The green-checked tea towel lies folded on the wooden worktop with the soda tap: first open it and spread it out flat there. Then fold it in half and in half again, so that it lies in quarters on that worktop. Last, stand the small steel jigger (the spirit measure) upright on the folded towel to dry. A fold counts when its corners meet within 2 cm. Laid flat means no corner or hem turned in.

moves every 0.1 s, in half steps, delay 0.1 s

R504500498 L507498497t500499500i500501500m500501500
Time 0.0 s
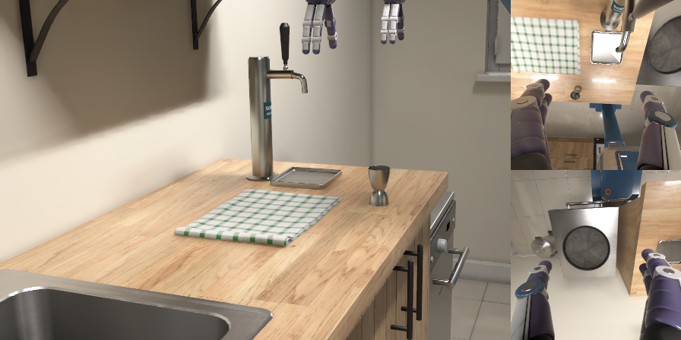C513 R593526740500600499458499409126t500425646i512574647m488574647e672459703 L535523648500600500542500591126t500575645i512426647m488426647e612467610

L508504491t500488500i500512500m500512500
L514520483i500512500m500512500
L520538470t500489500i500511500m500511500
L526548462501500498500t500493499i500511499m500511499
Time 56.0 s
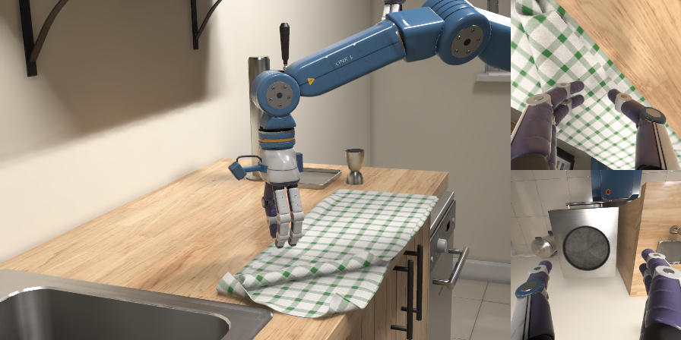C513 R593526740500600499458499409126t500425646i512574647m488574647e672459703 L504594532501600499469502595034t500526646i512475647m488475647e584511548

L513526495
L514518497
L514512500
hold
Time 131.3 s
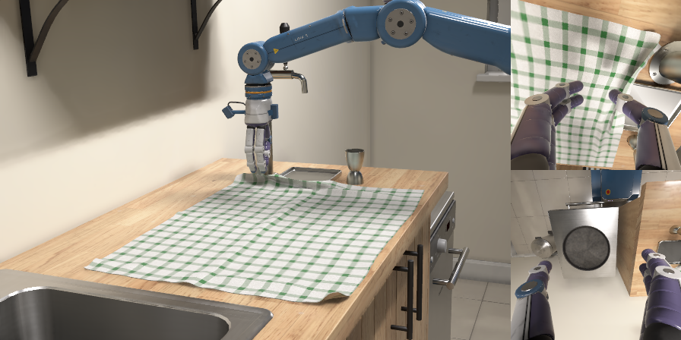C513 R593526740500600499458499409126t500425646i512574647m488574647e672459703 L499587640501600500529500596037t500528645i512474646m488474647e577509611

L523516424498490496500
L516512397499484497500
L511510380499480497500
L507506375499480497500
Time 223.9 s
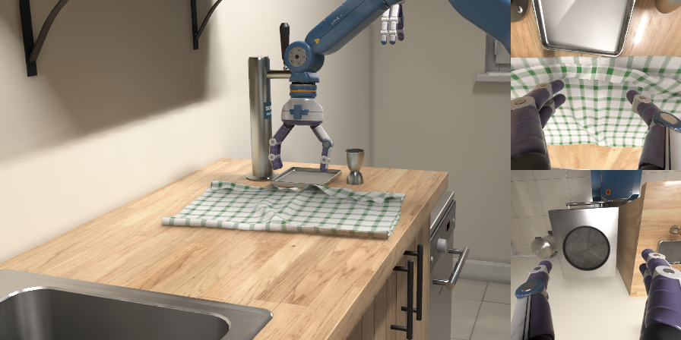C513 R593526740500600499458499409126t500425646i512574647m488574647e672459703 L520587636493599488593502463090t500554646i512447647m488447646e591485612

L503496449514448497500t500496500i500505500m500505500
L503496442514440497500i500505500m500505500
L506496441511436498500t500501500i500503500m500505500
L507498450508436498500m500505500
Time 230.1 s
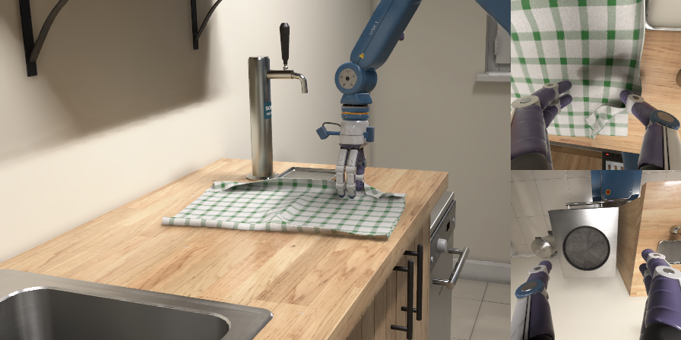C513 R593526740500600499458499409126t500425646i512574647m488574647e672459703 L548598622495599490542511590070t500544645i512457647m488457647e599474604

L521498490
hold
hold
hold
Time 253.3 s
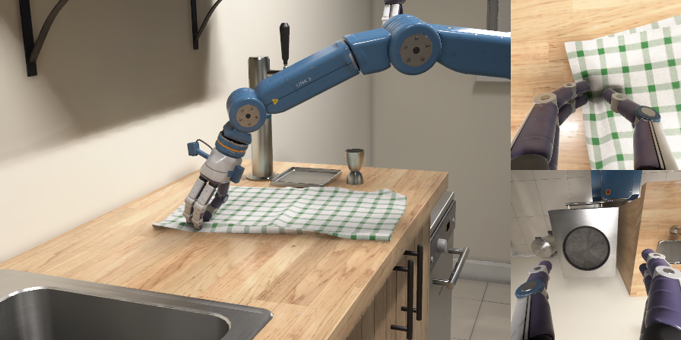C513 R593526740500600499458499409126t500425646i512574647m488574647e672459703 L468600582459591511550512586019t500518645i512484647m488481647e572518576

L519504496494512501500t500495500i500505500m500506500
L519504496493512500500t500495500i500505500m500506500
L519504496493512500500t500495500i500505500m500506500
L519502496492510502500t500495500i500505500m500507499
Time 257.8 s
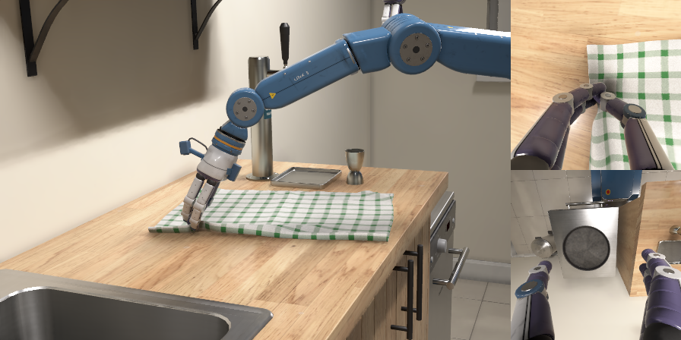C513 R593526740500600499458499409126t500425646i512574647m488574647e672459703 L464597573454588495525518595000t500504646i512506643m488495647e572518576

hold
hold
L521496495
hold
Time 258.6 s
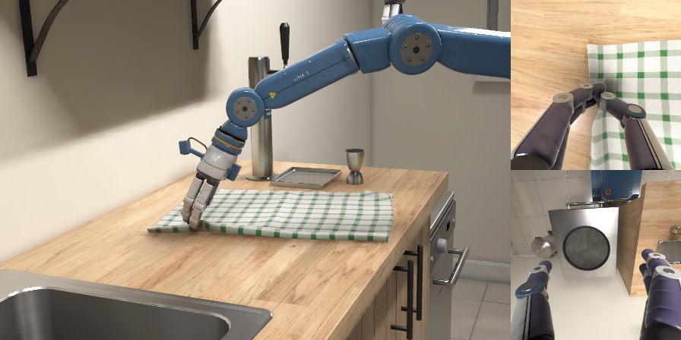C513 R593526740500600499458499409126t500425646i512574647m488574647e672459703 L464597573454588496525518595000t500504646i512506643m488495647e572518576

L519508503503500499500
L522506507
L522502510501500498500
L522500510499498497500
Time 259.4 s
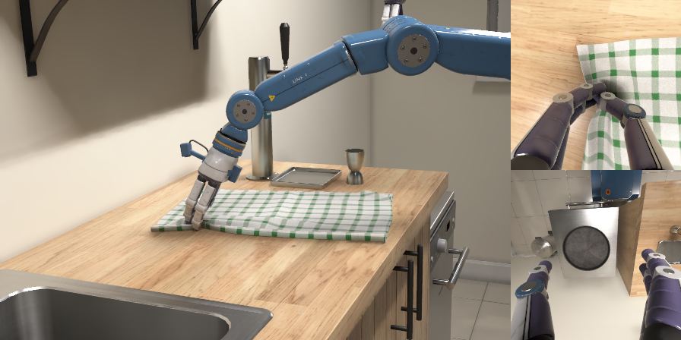C513 R593526740500600499458499409126t500425646i512574647m488574647e672459703 L465599578455589497525515596000t500503645i512506643m488495647e571519578

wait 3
Lt500481488i500507495m500516491
Lt500497495i500492500m500502496
Lt500516500i500477503m500486500
Lt500523501i500472503m500482500
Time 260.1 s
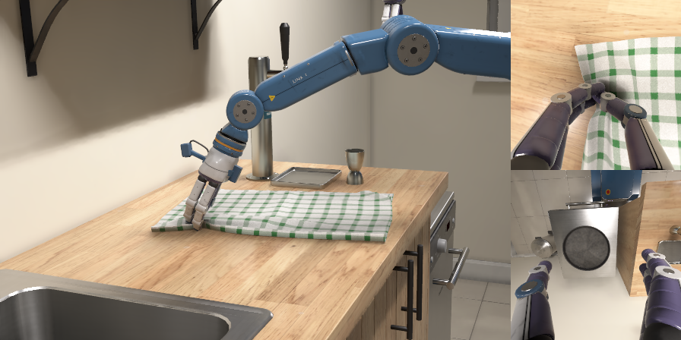C513 R593526740500600499458499409126t500425646i512574647m488574647e672459703 L465599578455589498525515596000t500504644i512503643m488494646e572518578

Lt500525502m500480501
Lt500514501i500484502m500488500
Lt500505500m500495500
Lt500502500
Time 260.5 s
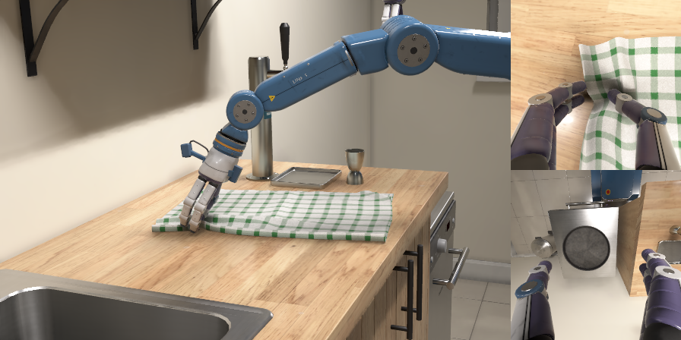C513 R593526740500600499458499409126t500425646i512574647m488574647e672459703 L465599578455589498525515596034t500526645i512477646m488475647e572518578

hold
hold
L518486495t500501501
L518472495
L520458499t500499500
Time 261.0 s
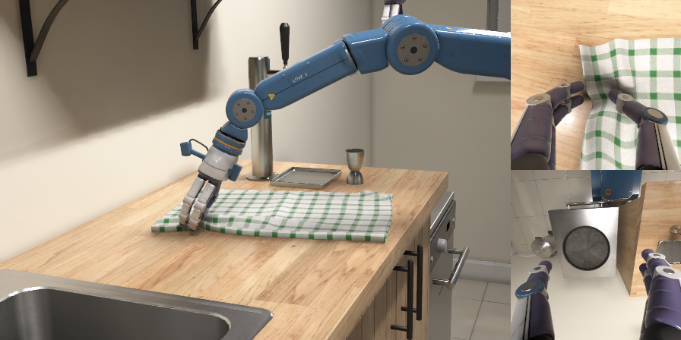C513 R593526740500600499458499409126t500425646i512574647m488574647e672459703 L464597578455589498525515596036t500527646i512475647m488474646e572518578

L525458505499500497500
L531464526500500493500
L538480547499498490500
L543492568502498487500
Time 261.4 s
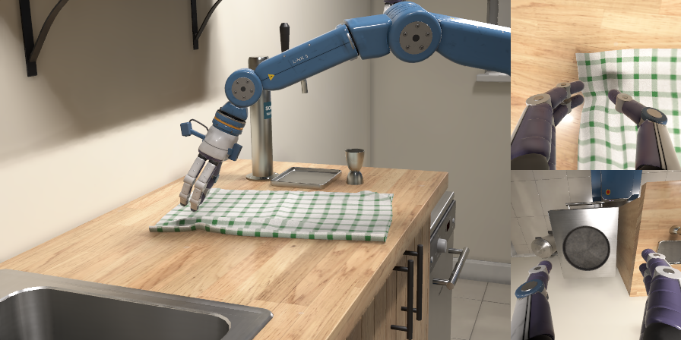C513 R593526740500600499458499409126t500425646i512574647m488574647e672459703 L466589582457590498526514595035t500527645i512475647m488474646e573513579

L547498580501500484500
L553504586502500482500
L557508584502500482500
L559510584503500481500
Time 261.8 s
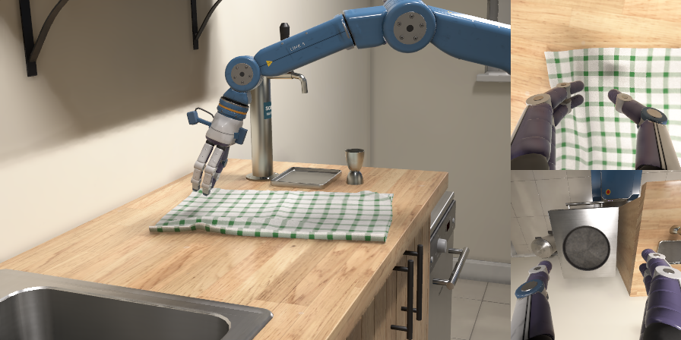C513 R593526740500600499458499409126t500425646i512574647m488574647e672459703 L471586600465594499527511596035t500526645i512475647m488474646e574509587

L558514578501500481500
L560522576501498484500
L558526571499496487500
L556528567499496490500
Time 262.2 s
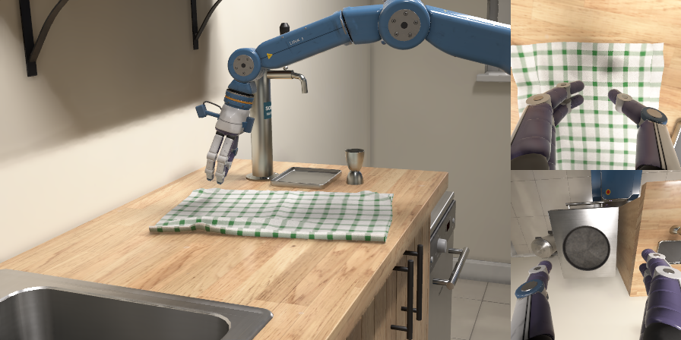C513 R593526740500600499458499409126t500425646i512574647m488574647e672459703 L477586618472596501527507596035t500526645i512475647m488474646e574508598

L557530565499496490500
L558532561499496490500
L559532559498496492500
L556532550497496491500
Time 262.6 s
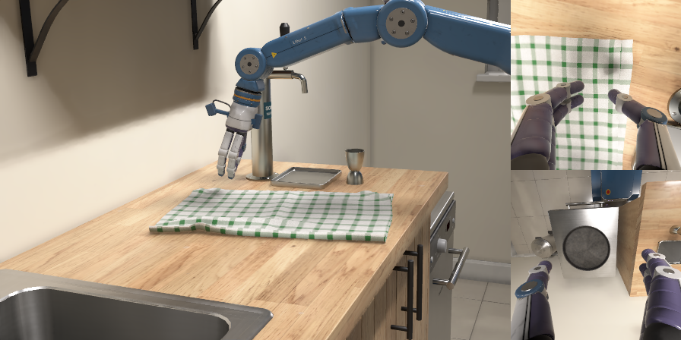C513 R593526740500600499458499409126t500425646i512574647m488574647e672459703 L482587633474596500524506597035t500526645i512475647m488474646e576508606

L550528536
L543528515
hold
hold
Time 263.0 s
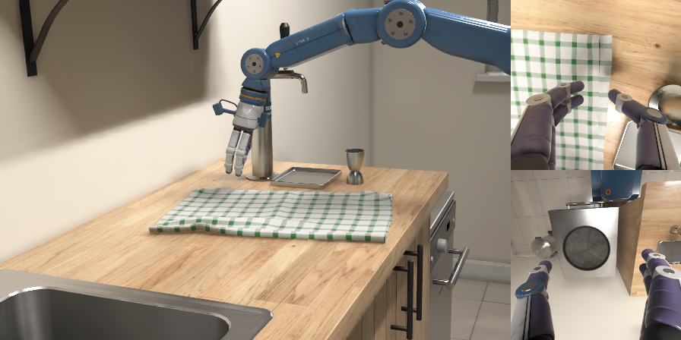C513 R593526740500600499458499409126t500425646i512574647m488574647e672459703 L485589642474597499523507597035t500526645i512475647m488474646e578509613

hold
L533522486497498493500
L535524487
L533532486
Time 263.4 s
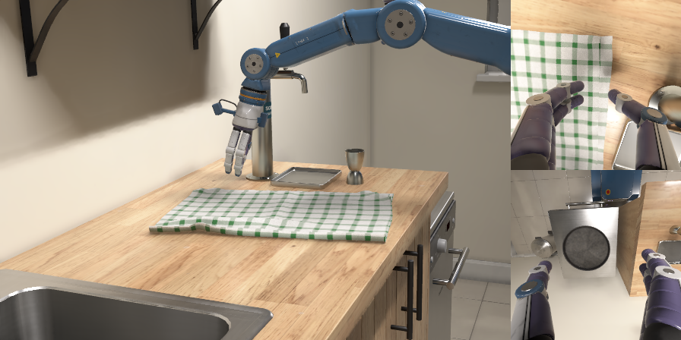C513 R593526740500600499458499409126t500425646i512574647m488574647e672459703 L485588642474597500522506597035t500526645i512475647m488474646e578510613

L530542484495498497500
L529554481494496498500
L527558482491496499500
L526558483
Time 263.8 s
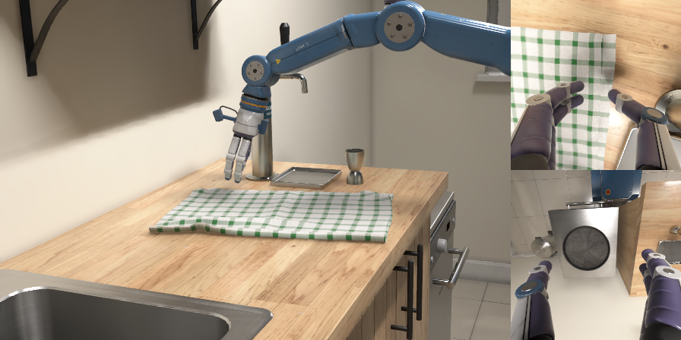C513 R593526740500600499458499409126t500425646i512574647m488574647e672459703 L484593641472596498520508598035t500526645i512475647m488474646e577511613

L529552486
L534548485496500495500
L534540485
L536534486
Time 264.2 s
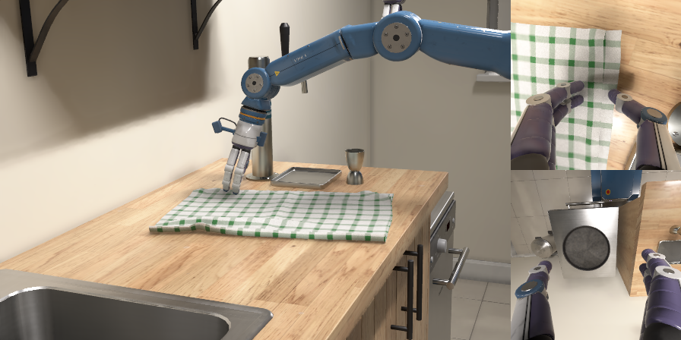C513 R593526740500600499458499409126t500425646i512574647m488574647e672459703 L483599641471595496519510598035t500526645i512475647m488474646e576516614

L537528484
hold
L537528484
hold
L539528485t500490500i500505500m500511500
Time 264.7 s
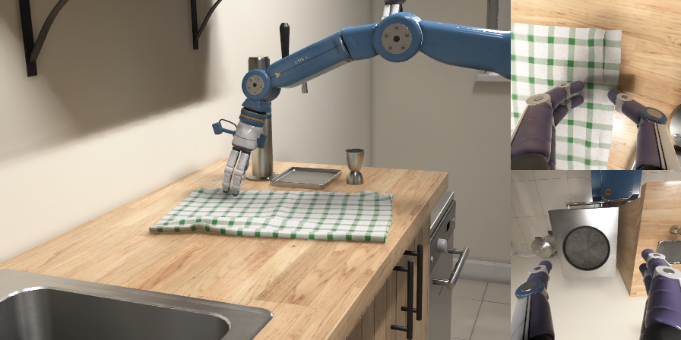C513 R593526740500600499458499409126t500425646i512574647m488574647e672459703 L483600641470595496519510598034t500526645i512475647m488474646e576517614

L541528486
L539528488496498492500t500496500i500505500m500505500
L539528488493498493500t500497500i500505500m500504500
L540528491492498494500i500505500
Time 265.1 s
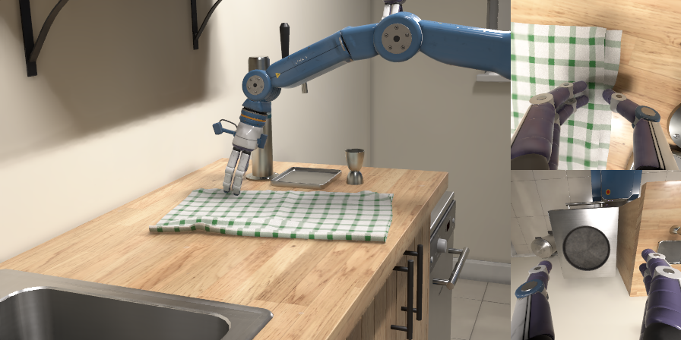C513 R593526740500600499458499409126t500425646i512574647m488574647e672459703 L483600642470595496519510598020t500518645i512480647m488483647e576517615

L542528492490498493500i500502499m500503499
L542526492t500490496i500508497m500510496
L542526492490498493500t500483493i500513495m500515494
L541524489490498493500t500489496i500509498m500510497
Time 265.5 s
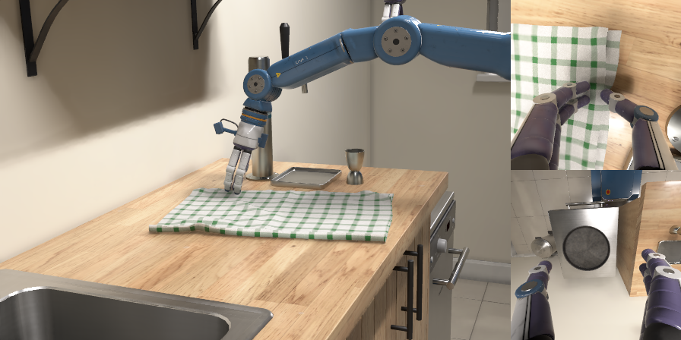C513 R593526740500600499458499409126t500425646i512574647m488574647e672459703 L483600643469595492518514597012t500514644i512484646m488485646e577518617

Lt500508504i500496503m500494503
L540522484494500494500t500514506m500490504
Lm500490504
Lt500506502m500493502
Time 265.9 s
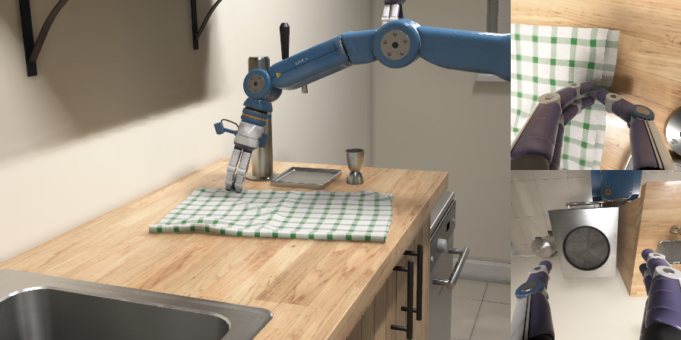C513 R593526740500600499458499409126t500425646i512574647m488574647e672459703 L483600644469594489517517597006t500511644i512488646m488489645e577520618

Li500499500m500498501
R504502498 L538526482498500496500
Lt500504502m500501500
R504498498 L539522481
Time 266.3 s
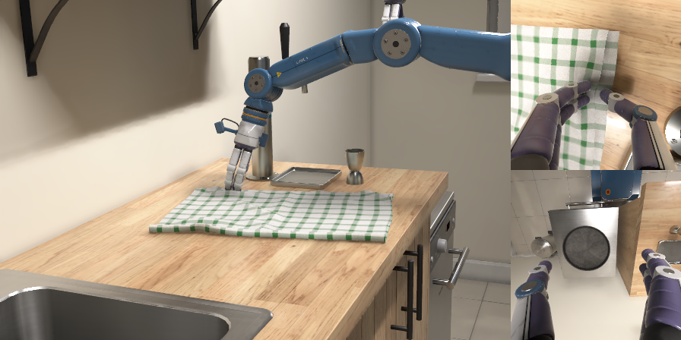C513 R593526740500600499458499409126t500425646i512574647m488574647e672459703 L483600644468594489517517597013t500514645i512485647m488484647e577519618

L538516482t500504501
L536510483496502492500
L533504486497506493500t500500499
L525502488499514497500t500498500
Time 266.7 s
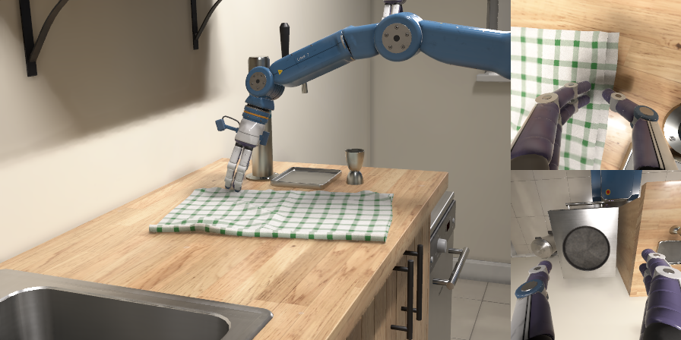C513 R593526740500600499458499409126t500425646i512574647m488574647e672459703 L483598644467594489517517597017t500518646i512485647m488484647e578516618

L514504490501526503500t500498500
L506508492503536507500t500498500
L496508495505542511500
L492506497504540512500
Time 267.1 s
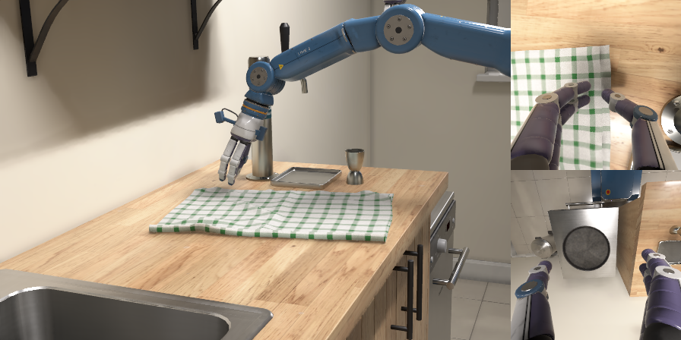C513 R593526740500600499458499409126t500425646i512574647m488574647e672459703 L480594645461592497533516593015t500517646i512485647m488484647e578512616

L495508497502536511500
L506510494501522506500
L514512493500510500500
hold
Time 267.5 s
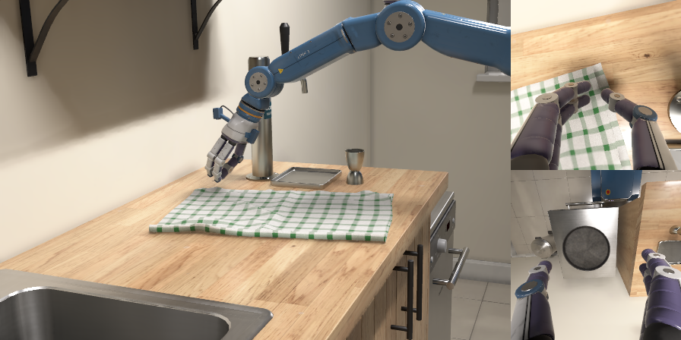C513 R593526740500600499458499409126t500425646i512574647m488574647e672459703 L474593647453588511553518583014t500516646i512485647m488484647e577511612

hold
L531518487497500493500
L547514476495498482500
L566506463492496468500
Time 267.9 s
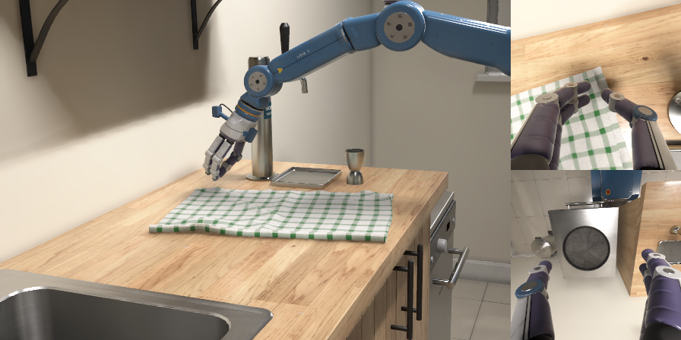C513 R593526740500600499458499409126t500425646i512574647m488574647e672459703 L474592647453587512554518582014t500516646i512485647m488484647e577511612

L582500449490494457500
L599502439489496449500
L606502439490500454500
L610504441490504464500
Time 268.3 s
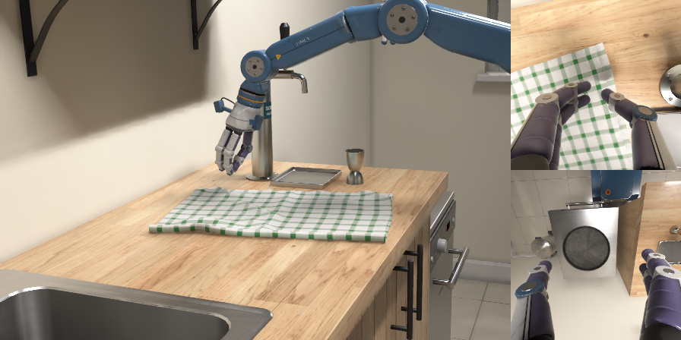C513 R593526740500600499458499409126t500425646i512574647m488574647e672459703 L483587639472596507554510583014t500516646i512485647m488484647e578506609

L617510441491508474500
R506498499 L626516442492514480500
L625514444494516484500
L616506446495516487500
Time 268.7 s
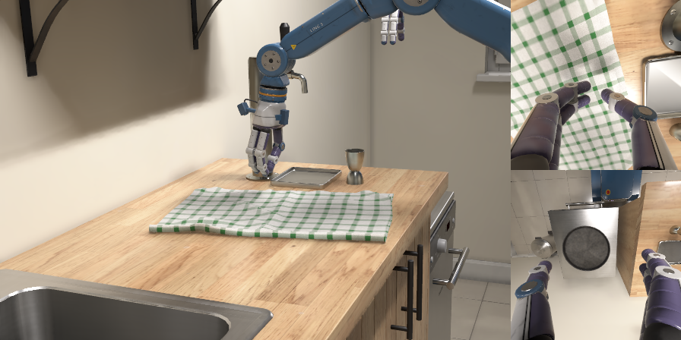C513 R593526740500600499458499409126t500425646i512574647m488574647e672459703 L504587629489599503561504579014t500516646i512485647m488484647e584491601

L605504448493514488500
L602506453494512491500
L597510459492512497500
L591514465489510502500
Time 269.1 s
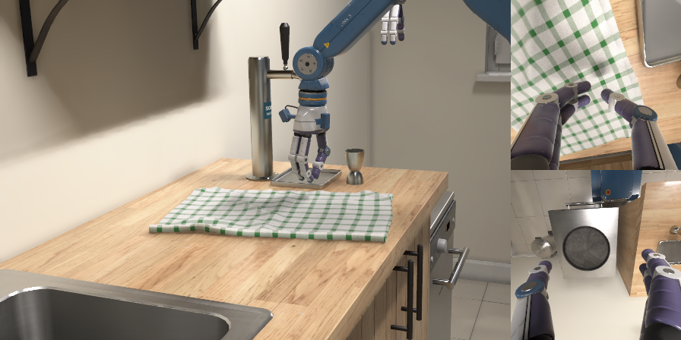C513 R593526740500600499458499409126t500425646i512574647m488574647e672459703 L527589619496600501569502572014t500516646i512485647m488484647e592479590

L589516468489508505500
L584516472490508508500
L572514476491508506500
L558512479492506504500
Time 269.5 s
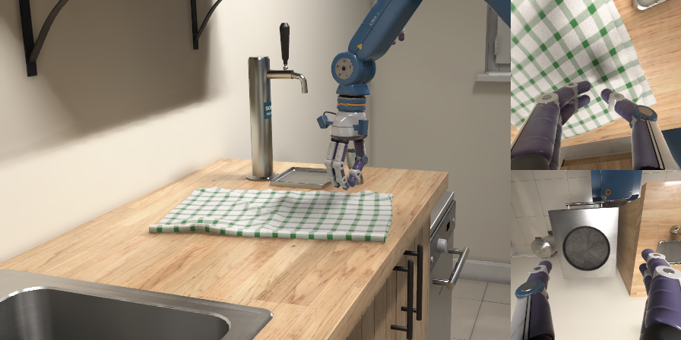C513 R593526740500600499458499409126t500425646i512574647m488574647e672459703 L545592613492600495574510567014t500516646i512485647m488484647e599472585

L534508485
L514502490497500501500
hold
hold
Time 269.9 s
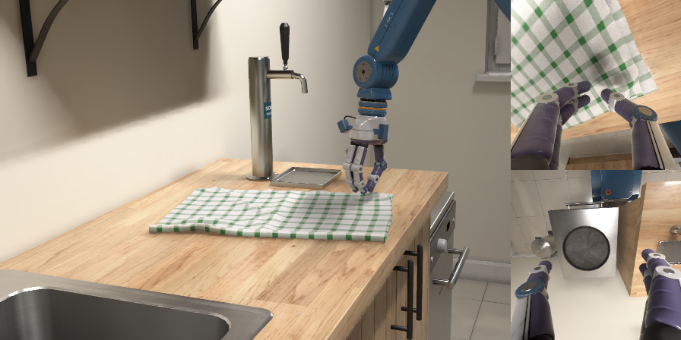C513 R593526740500600499458499409126t500425646i512574647m488574647e672459703 L552594611489599492576514564014t500516646i512485647m488484647e602470585

hold
hold
hold
L503500492
hold
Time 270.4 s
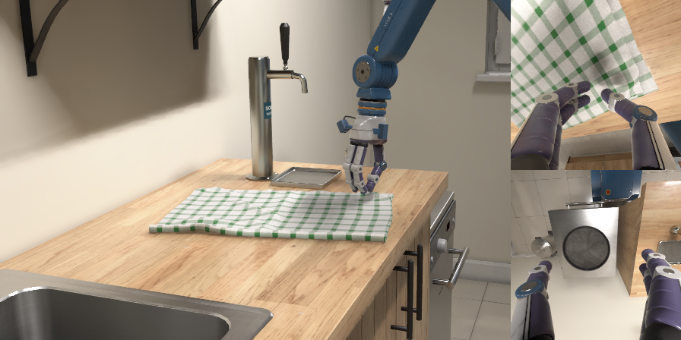C513 R593526740500600499458499409126t500425646i512574647m488574647e672459703 L552594611490599492576513564014t500516646i512485647m488484647e601470586

hold
L504498493
hold
L509502490499496502500
L516508484499492502500
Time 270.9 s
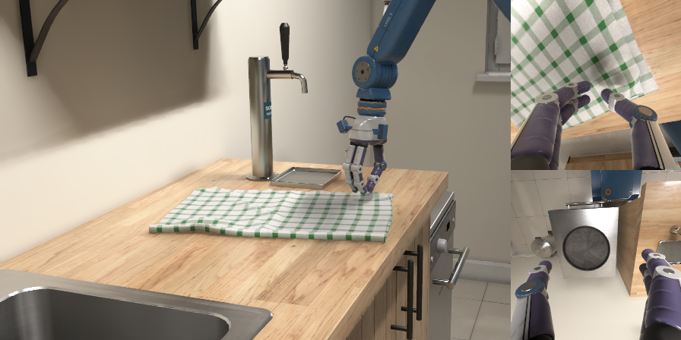C513 R593526740500600499458499409126t500425646i512574647m488574647e672459703 L552594611489599492575514564014t500516646i512485647m488484647e601470585

L521514480498490499500
L523516480498488499500
L523516487
L519514496499496502500
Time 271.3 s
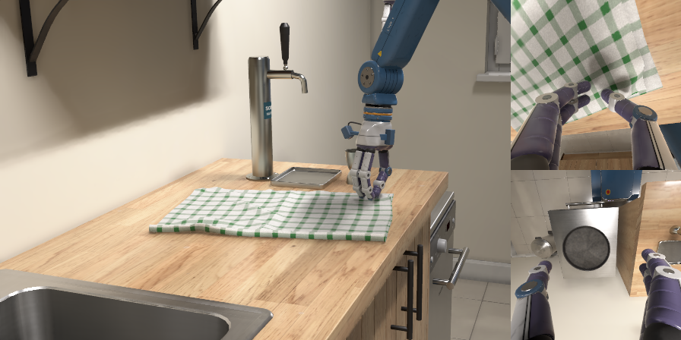C513 R593526740500600499458499409126t500425646i512574647m488574647e672459703 L555597609490599490571514570014t500516646i512485647m488484647e600471584

L517510504
L514504507500498500500
L513502509
L514500507500500500500
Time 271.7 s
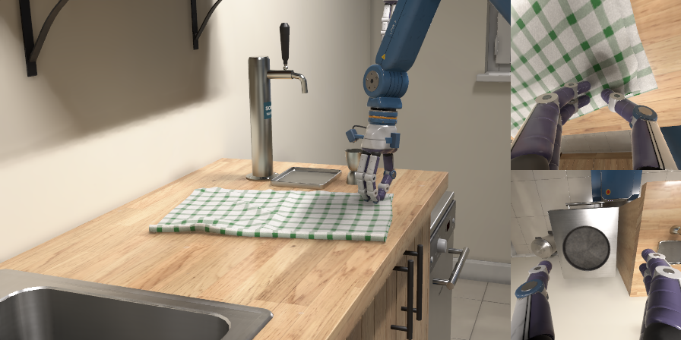C513 R593526740500600499458499409126t500425646i512574647m488574647e672459703 L558599611490599490570514570014t500516646i512485647m488484647e601471589

L516500508
L515498510
L515500510
L514500512
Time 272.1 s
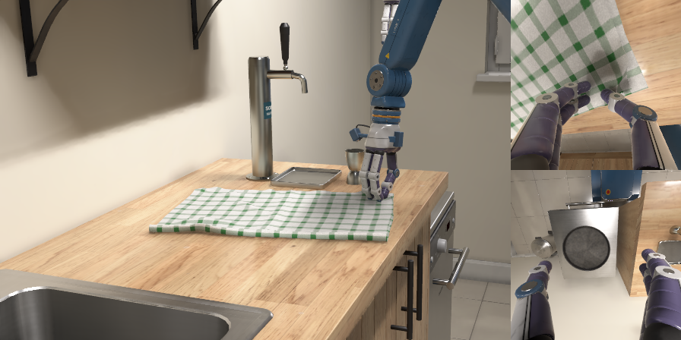C513 R593526740500600499458499409126t500425646i512574647m488574647e672459703 L560599614490599489570515570014t500516646i512485647m488484647e603469596

L512500511
L512498511
L511498512t500501500
L513498513
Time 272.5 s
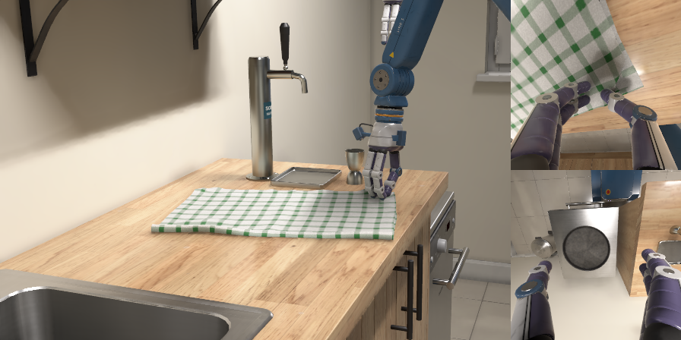C513 R593526740500600499458499409126t500425646i512574647m488574647e672459703 L563599617490599489570515570014t500515646i512485647m488484647e606469604

L512498515
L512498515t500501500
L510494514
L509486511
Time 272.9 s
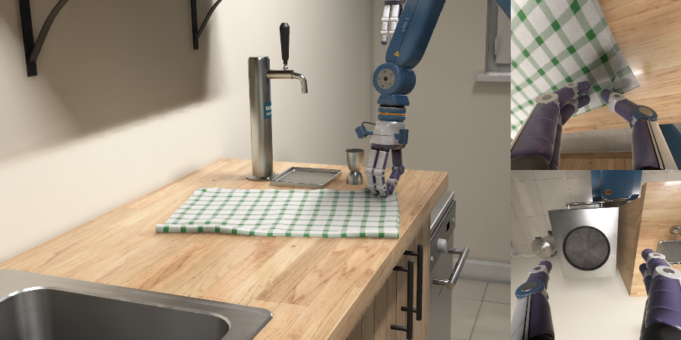C513 R593526740500600499458499409126t500425646i512574647m488574647e672459703 L564599621490599489570515570014t500516645i512485647m488484647e610469611

L503476507
L494468501
L484466492
L475470480
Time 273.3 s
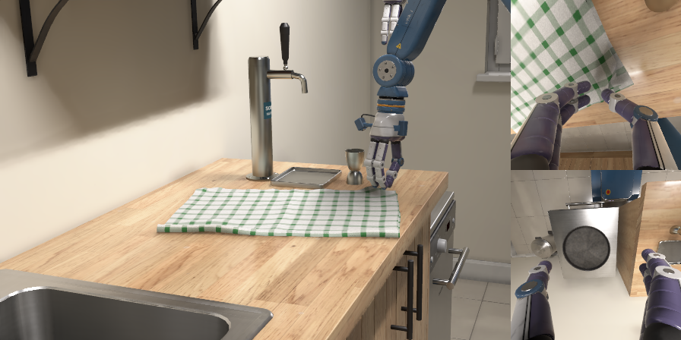C513 R593526740500600499458499409126t500425646i512574647m488574647e672459703 L564594622490599490570514570015t500516645i512485647m488484647e614467612

L470478473
L471482471
L481488478
hold
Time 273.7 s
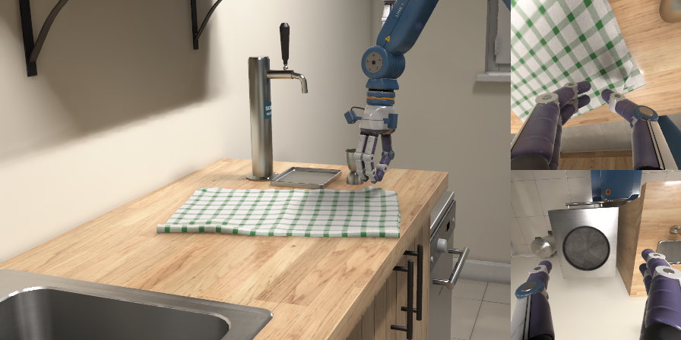C513 R593526740500600499458499409126t500425646i512574647m488574647e672459703 L558590617491599490570513570015t500516646i512485647m488484647e610465599

L501496496
hold
hold
L503502499501502498500t500511500i500489500m500489500
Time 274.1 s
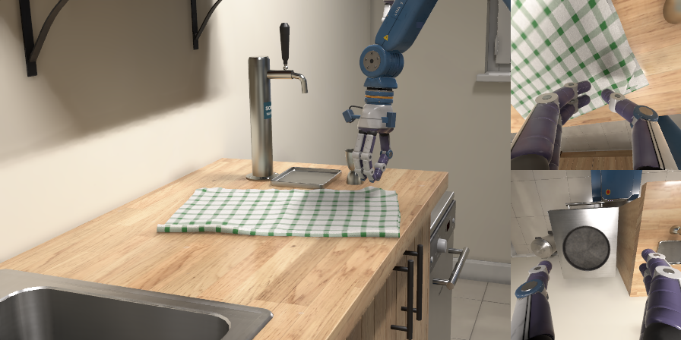C513 R593526740500600499458499409126t500425646i512574647m488574647e672459703 L557589617490599490570514570015t500516646i512485647m488484647e609465597

L506504502504504498500
L508506506505506496500
L512508508503508495500
L510508509503508495500
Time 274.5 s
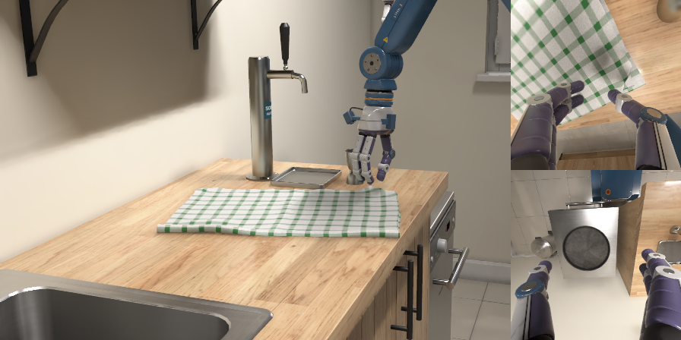C513 R593526740500600499458499409126t500425646i512574647m488574647e672459703 L558591618492599492572511568035t500527646i512475647m488474647e609466597

L510508509506508494500
L509508508506508494500
L510508507506508494500m500500499
L510508507506510494500
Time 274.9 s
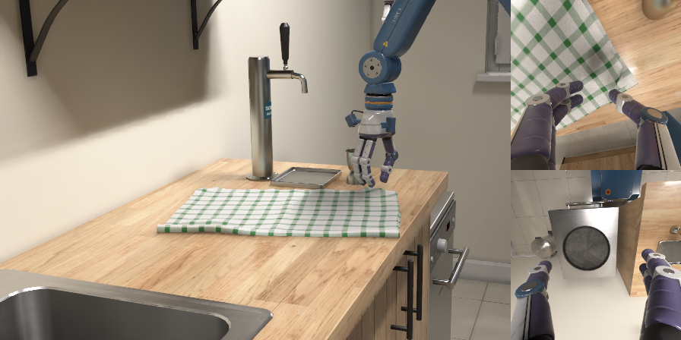C513 R593526740500600499458499409126t500425646i512574647m488574647e672459703 L560593621496600496577506564036t500527646i512474647m488474647e607467599

L510508509506508494500
L509508508503508495500
L508510506503506495500
L507512504502504497500
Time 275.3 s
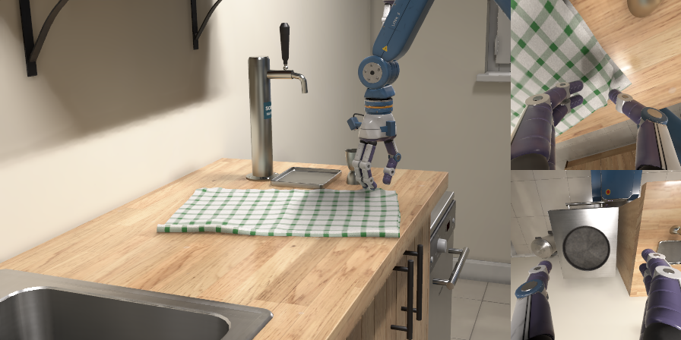C513 R593526740500600499458499409126t500425646i512574647m488574647e672459703 L561595624500600499581500559036t500527646i512474647m488474646e606468600

L504514501503502499500
L504514498
L502514497
L502512497500500500500
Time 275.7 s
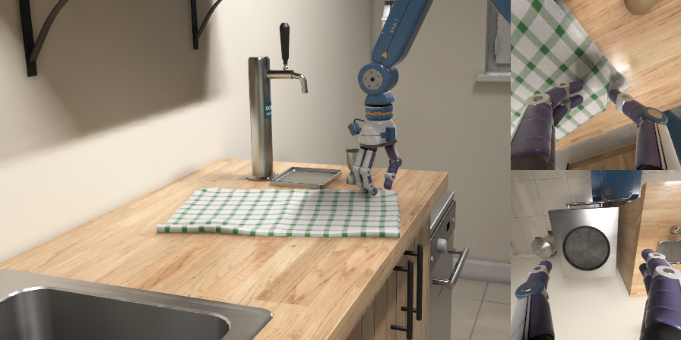C513 R593526740500600499458499409126t500425646i512574647m488574647e672459703 L562598624501600501582499558036t500527646i512474647m488474646e603470601

L502510497
L502506497
hold
Li500499500
